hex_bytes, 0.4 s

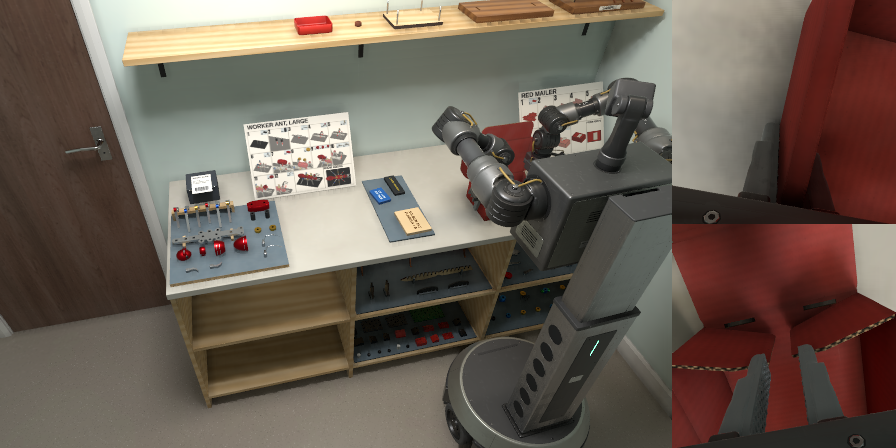R 762 1158 1542, -1 100 0, 24 0 -97, 24. L 554 1219 1479, -5 97 23, 97 0 24, 9. Base. Camera 2037, 0 66 75, 100 0 0

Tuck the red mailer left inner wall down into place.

800800800800800800C148317FF7B08028577FBEB6800800800
